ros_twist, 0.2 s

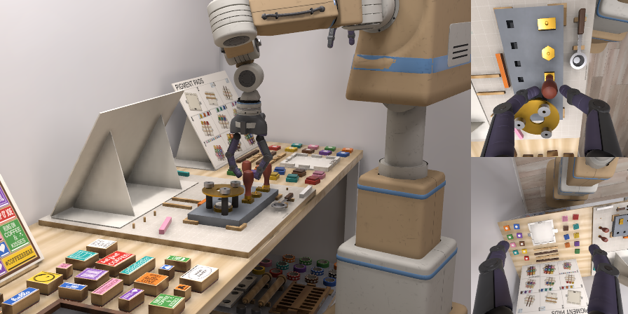R 287 -195 401, 0 0 -100, 0 100 0, 126, tips 0 -74 146, 0 74 147. L 275 333 112, 0 -1 -100, -98 -19 0, 32, tips 0 25 146, 0 -24 146. Base. Camera -598 1701 540, 54 -81 -23, -83 -56 1

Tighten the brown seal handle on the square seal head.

right_twist: {linear: {x: 0.000, y: 0.000, z: 0.000}, angular: {x: 0.00, y: 0.00, z: 0.00}}
right_gripper: {position: 0.126}
right_thumb: {thumb_x: 0.000, thumb_y: 0.000, thumb_z: 0.000}
right_index: {index_x: 0.000, index_y: 0.000, index_z: 0.000}
left_twist: {linear: {x: 0.000, y: 0.000, z: 0.000}, angular: {x: 0.00, y: 0.00, z: 0.00}}
left_gripper: {position: 0.026}
left_thumb: {thumb_x: 0.000, thumb_y: -0.022, thumb_z: 0.000}
left_index: {index_x: 0.000, index_y: 0.024, index_z: 0.000}
cmd_vel: {linear: {x: 0.000, y: 0.000}, angular: {z: 0.00}}
